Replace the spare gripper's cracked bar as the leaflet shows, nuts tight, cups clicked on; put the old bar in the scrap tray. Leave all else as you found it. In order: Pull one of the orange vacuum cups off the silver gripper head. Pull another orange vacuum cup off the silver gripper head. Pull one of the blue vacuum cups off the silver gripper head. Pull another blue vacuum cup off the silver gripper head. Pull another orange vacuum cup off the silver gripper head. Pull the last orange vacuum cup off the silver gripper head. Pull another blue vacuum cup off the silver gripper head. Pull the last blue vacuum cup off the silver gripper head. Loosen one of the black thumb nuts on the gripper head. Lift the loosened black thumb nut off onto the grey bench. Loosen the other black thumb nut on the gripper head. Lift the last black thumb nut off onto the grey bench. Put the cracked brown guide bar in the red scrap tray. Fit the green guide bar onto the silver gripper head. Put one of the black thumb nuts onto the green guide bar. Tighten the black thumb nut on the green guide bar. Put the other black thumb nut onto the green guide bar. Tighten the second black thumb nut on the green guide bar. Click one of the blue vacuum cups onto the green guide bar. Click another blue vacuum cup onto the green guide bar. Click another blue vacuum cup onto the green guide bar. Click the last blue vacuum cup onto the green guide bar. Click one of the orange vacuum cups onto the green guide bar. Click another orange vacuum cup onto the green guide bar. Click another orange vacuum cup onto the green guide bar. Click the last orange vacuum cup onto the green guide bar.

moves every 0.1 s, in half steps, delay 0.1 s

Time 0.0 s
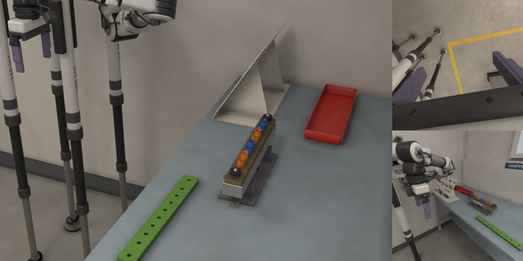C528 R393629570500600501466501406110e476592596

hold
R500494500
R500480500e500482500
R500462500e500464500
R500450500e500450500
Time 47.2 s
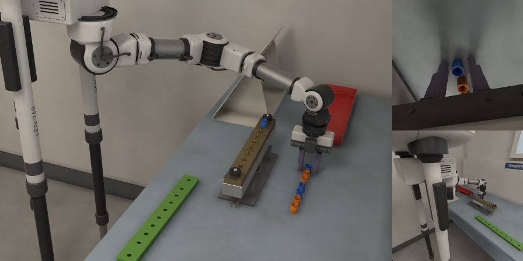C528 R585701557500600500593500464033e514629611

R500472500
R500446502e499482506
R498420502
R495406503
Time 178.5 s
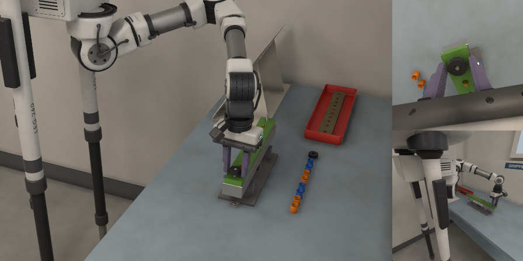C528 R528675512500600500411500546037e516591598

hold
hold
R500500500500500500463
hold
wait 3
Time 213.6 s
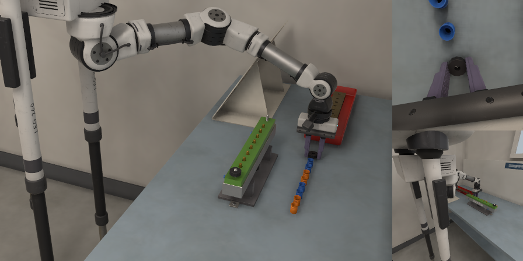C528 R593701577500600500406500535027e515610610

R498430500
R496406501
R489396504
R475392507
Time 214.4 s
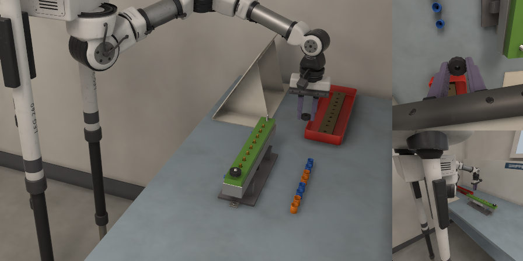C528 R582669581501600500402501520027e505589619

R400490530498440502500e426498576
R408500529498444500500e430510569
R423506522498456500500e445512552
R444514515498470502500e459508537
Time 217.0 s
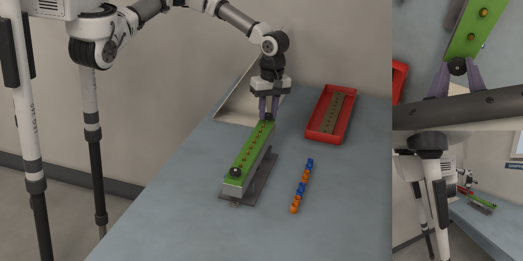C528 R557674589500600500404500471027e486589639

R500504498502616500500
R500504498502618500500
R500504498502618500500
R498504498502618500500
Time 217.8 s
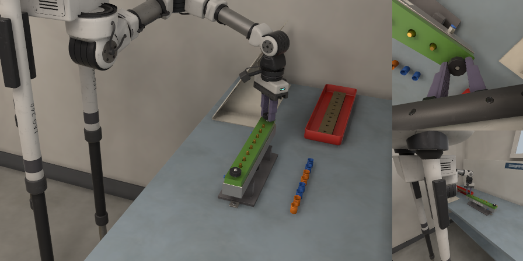C528 R557674589500600500463501593027e486596641

R498504500502618502500
R498504500502618502500
R498504500504618501500
R498504500504618499500
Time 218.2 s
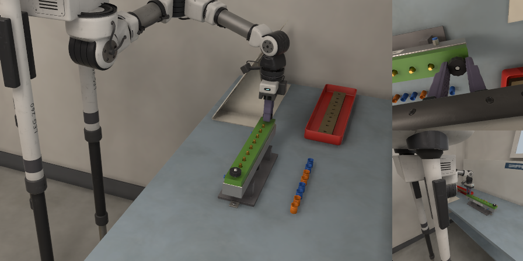C528 R557675588500600499541501591027e486600642

R498504502504618499500
R498504502504618499500
R498504502504618499500
R498504502504618499500
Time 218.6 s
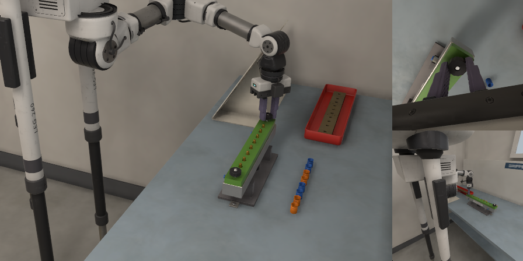C528 R557675588500600499594501534027e486602642

R498504502504618499500
R498504502504618499500
R500504502502618500500
R500504502502618500500
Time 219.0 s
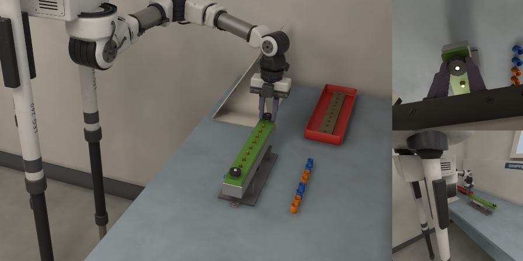C528 R557675588500600499590500456027e486604643

R500504502502618500500
R500504502502620500500e500518502
R500504502502620500500
R500504502502610500500
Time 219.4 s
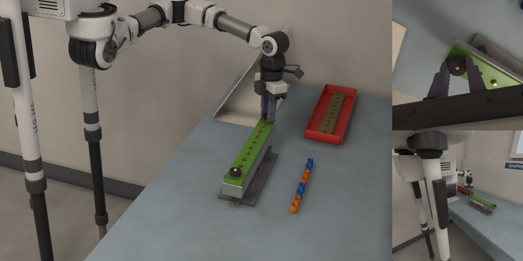C528 R557675588500600499530499405027e485606643

R502504502502572500500
R502504502502532500500
hold
hold
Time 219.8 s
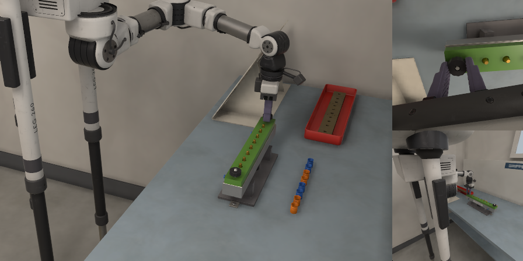C528 R557675588499600499478499402027e485607643

R500500500500500500500
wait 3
R502500500500500500515
R502500500500500500510
hold
hold
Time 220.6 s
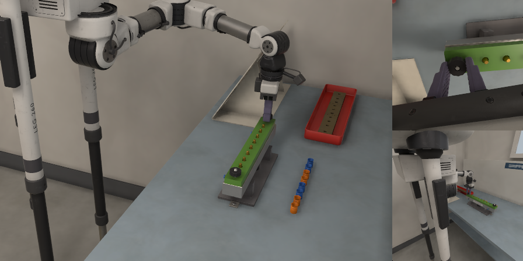C528 R557675589499600499477499403027e485607643

hold
hold
R498500500500496500500
R500500500502464498500
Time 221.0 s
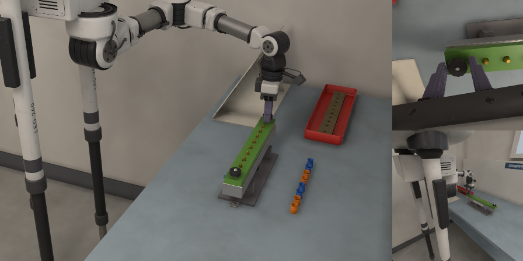C528 R557675588499600499477499403037e486607643

R500500500502422498500
R500500500500392500500
R500500500500384500500
R500500500500382500500
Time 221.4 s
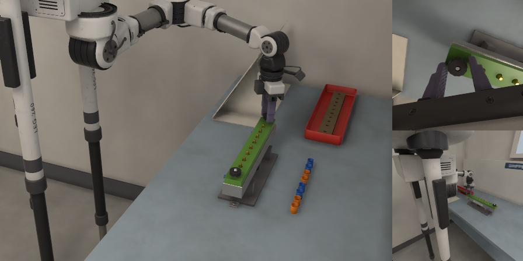C528 R557675588500600500531500405037e485606643

R500498500500382498500
R500500500498384498500
R500500500498384498500
R500500500498384500500
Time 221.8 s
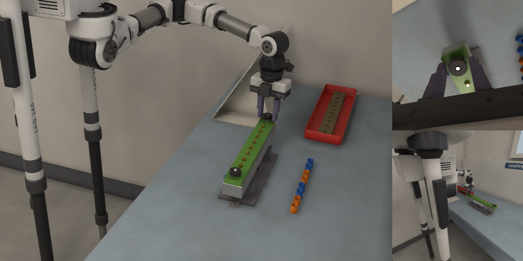C528 R557675588500600500590500456037e486604643

R500500500500382500500
R500500500500382500500
R500500500500382498500
R500500500498384498500
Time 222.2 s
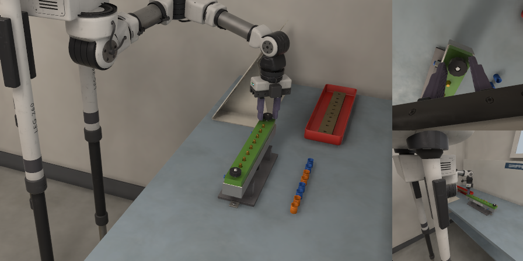C528 R557675588500600500594500535037e486602642

R500500500498384498500
R500500500498384498500e502494498
R500500500500382500500
R500500500500382500500
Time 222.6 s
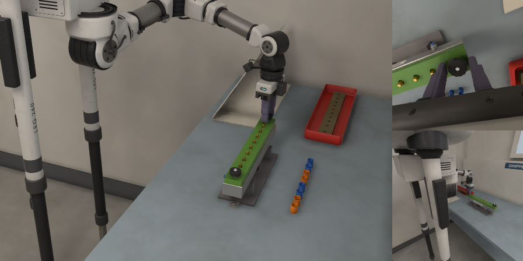C528 R557675588500600500540500592037e486599642

R500500500500384500500
R500500500498384498500
R500500500500384498500
R500500500500382498500
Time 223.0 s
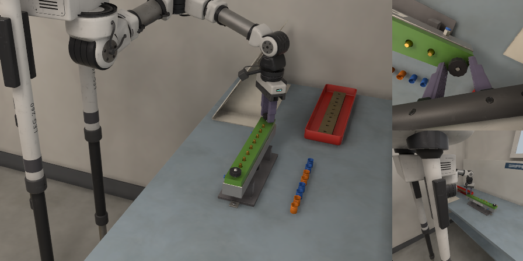C528 R557675589500600500461500592037e486597641

R500500500500382500500
R500500500498382500500
R500498500498384498500
R500498500500384498500
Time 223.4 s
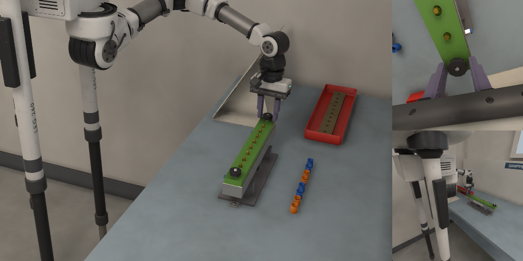C528 R557675588500600500407500536037e486593640

R500500502500386500500e501484494
R500500500500420500500
R500500500498462500500
hold
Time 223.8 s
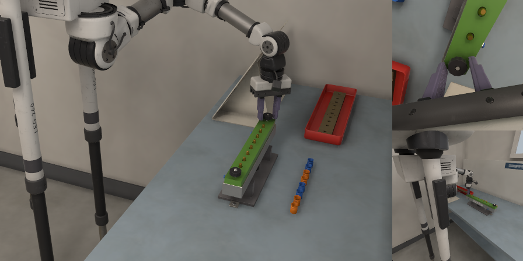C528 R557675589500600500404500472037e486590639

hold
hold
R500502500500500500463
hold
hold
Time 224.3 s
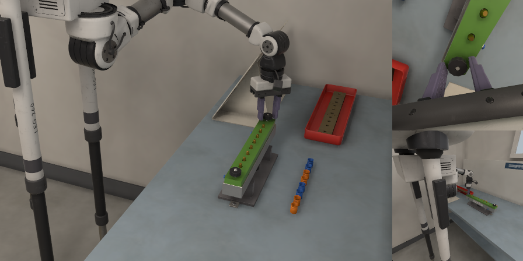C528 R557675589500600500404500470037e486590639

hold
hold
hold
R500500500502518500500
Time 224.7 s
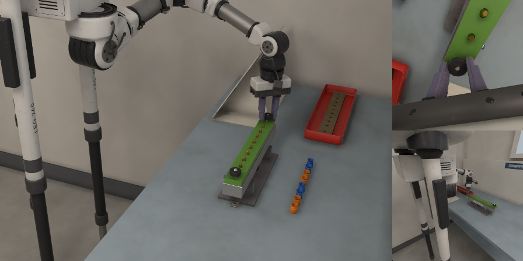C528 R557675589500600500404500470028e486590639

R500500500502558500500
R500500500502596502500
R500500500500614502500
R500500500500618502500
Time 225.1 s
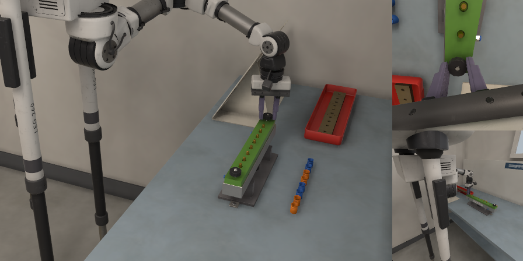C528 R557675589500600500401500515028e486591639

R500500500500618502500
R500500500502616502500
R498500500502616502500
R498500500502616502500
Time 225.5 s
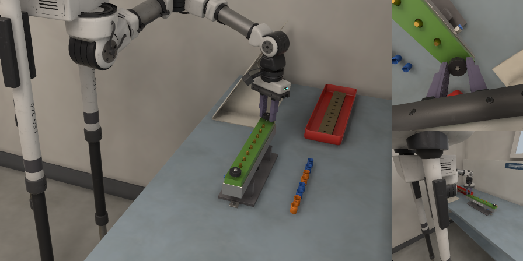C528 R557675589500600500442500581028e486595641

R498500500502618502500e499522506
R498500500502618502500
R498500500502618502500
R498500500502616502500
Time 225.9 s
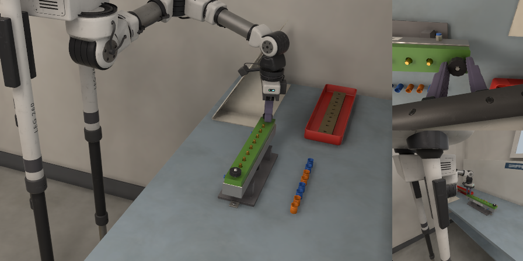C528 R557675588500600499519501598028e486599642

R498500500504616501500
R498500500504618499500
R498500500502618500500
R498500500502618500500
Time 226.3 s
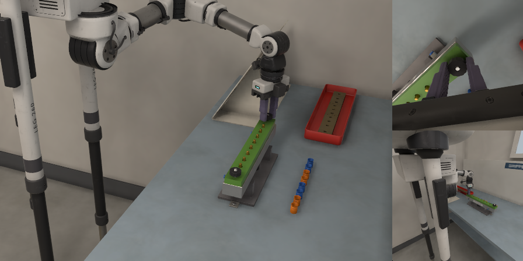C528 R557675588500600500584500554028e486601642

R498500500502616500500
R498500500502616500500
R500500500502618500500
R500500500502618500500
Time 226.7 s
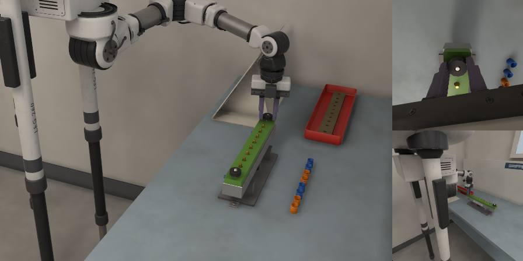C528 R557675588500600499598500478028e486603643

R500500500502618500500
R500500500502616502500e500516502
R500500500502616502500
R500500500502618502500
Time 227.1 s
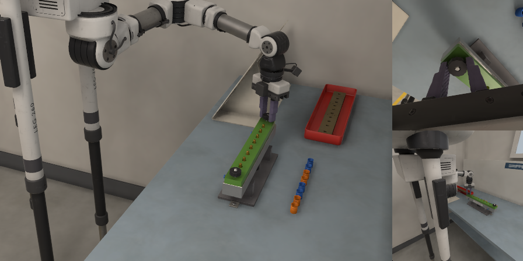C528 R557675588500600499551499414028e485605643

R500500500502618502500
R500500500502600500500
R500500500502560500500
hold
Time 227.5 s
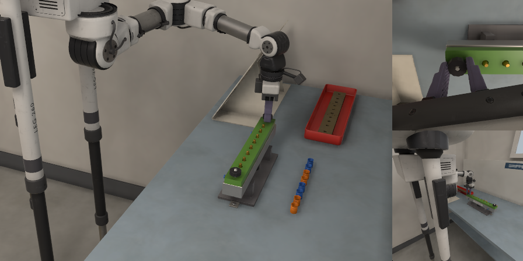C528 R557675588500600499481499402028e485607643

hold
hold
R500500500502500500515
R500500500502500500509
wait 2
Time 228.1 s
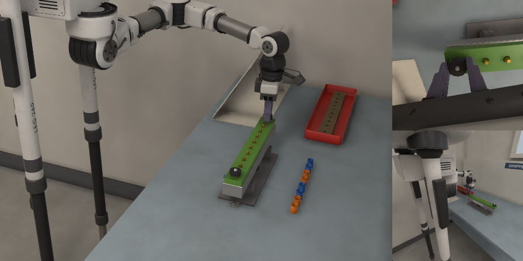C528 R557675588500600499477499403032e485607643

hold
hold
R500500500500482500500
R500500500500442500500
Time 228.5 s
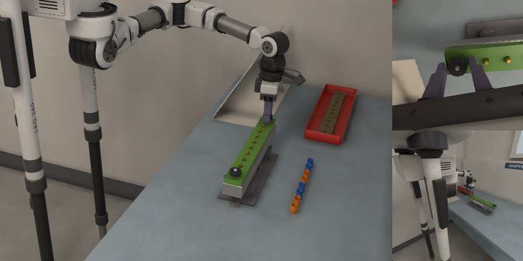C528 R557675588500600500477500403037e486607643

R500500500500404500500
R500500500500386498500
R500500500500384498500
R500500500498384498500
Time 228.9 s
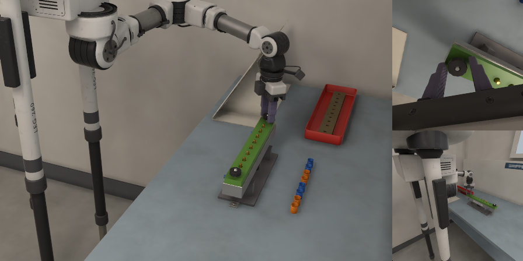C528 R557675588500600500540500409037e486606643

R500500500498382500500
R500500500498382500500
R500500500500382500500
R500500500500384498500
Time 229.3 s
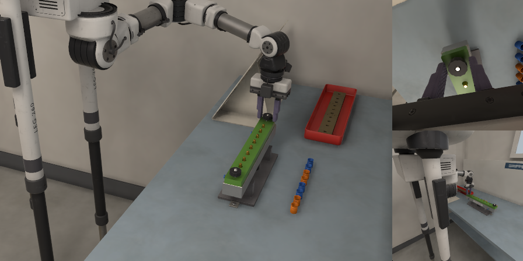C528 R557675588500600500594500466037e486604643

R500500500500384498500
R500500500498384498500
R500500500498382500500
R500500500500382500500e502494498
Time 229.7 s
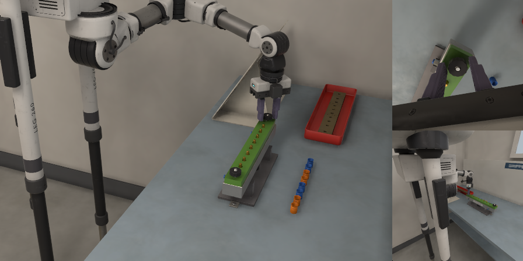C528 R557675588500600500590500544037e486602642

R500500500500384498500
R500500500500384498500
R500500500498382498500
R500500500500382500500
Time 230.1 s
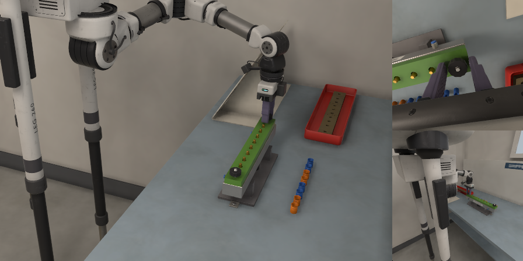C528 R557675589500600500531500595037e486600642

R500500500500384500500
R500500500500384498500
R500498500500384498500
R500500500498382498500
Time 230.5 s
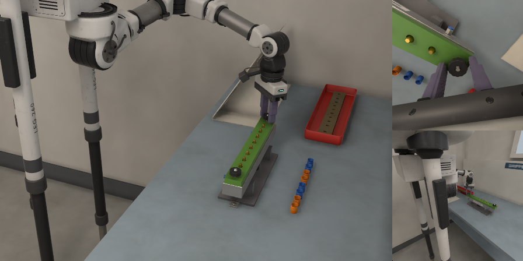C528 R557675588500600500452500588037e486597641

R500500500498382498500
R500500502498382500500
R500498500500384500500
R500500500500384500500
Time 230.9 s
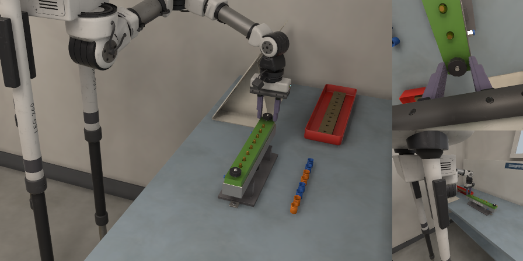C528 R557675589500600500404500526037e486593640

R500500500500400500500e501488496
R500500500500440498500
hold
R500500500500498500500
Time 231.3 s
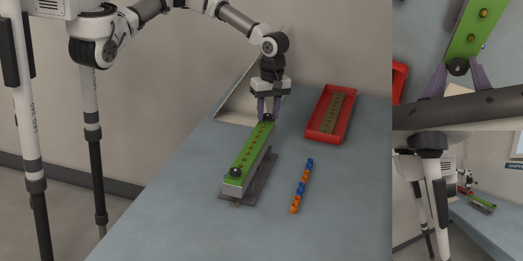C528 R557675589500600500404500471037e486590639

hold
R500500500500500500463
hold
R500500500
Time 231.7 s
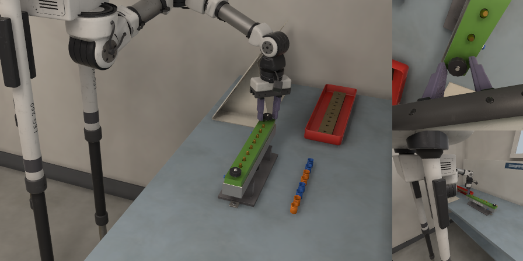C528 R557675589500600500404500470037e486590639

hold
hold
hold
R500500500500504500500
R500500500500538502500
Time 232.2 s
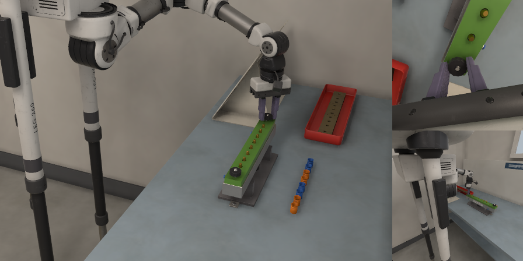C528 R557675589500600500404500471029e486590639

R500500498500580502500
R500502498500608502500
R500502498500616502500
R500502500500616502500
